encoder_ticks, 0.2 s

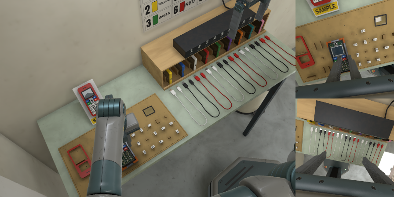R joints 115 29 -86 106 -64 98 -100, 514 -93 276, 0 0 -100, 0 -100 0, 128. L joints 101 75 -102 111 -88 88 25, 507 475 52, 0 0 -100, -20 -98 0, 22. Torso joints 654. Base. Camera 155 559 904, 46 -27 -85, -60 -80 -7
3356,2374,1067,3256,1315,3169,913,128,3194,2900,892,3316,1043,3047,2330,22,654,0,0,2048

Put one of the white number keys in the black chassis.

3356,2373,1067,3256,1315,3168,913,128,3189,2895,902,3331,1046,3050,2114,22,654,0,0,2048
